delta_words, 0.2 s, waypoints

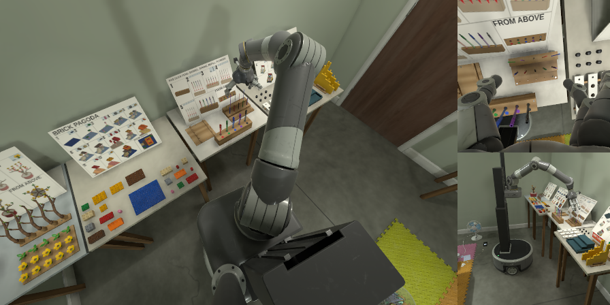R 63 717 846, -9 96 25, 92 -1 39, 125, tips 0 -77 176, 30 124 157, 0 72 178, -30 124 157. Base. Head -25 60. Camera 1692, 0 87 50, 100 0 0

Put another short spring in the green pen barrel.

R right 41 down 13 away 8 tipnear 4 cw 3 tipright 3 close 15t500506500i500501500m500489500r500500500
